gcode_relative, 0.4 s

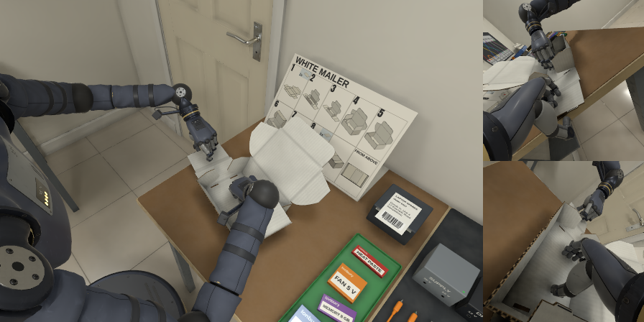R 530 -70 819, 19 1 -98, 3 100 2, 71, tips 14 4 124, 21 89 125, 4 90 125, -12 90 122, -27 89 109. L 526 172 808, 1 -23 -97, -4 97 -23, 31, tips 16 -15 107, 16 -79 108, 7 -44 74, -10 -40 66, -22 -39 59. Base. Camera 245 -478 1569, 37 55 -75, 84 -55 1

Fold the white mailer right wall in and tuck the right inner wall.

T1 G91 G1 X0.0 Y0.0 Z0.0 A0.0 B0.0 C0.0 S69.0
T1 M100 (thumb) 2.0 0.9 0.6
T2 G91 G1 X-0.9 Y-28.9 Z36.1 A-4.7 B-0.2 C0.0 S30.4
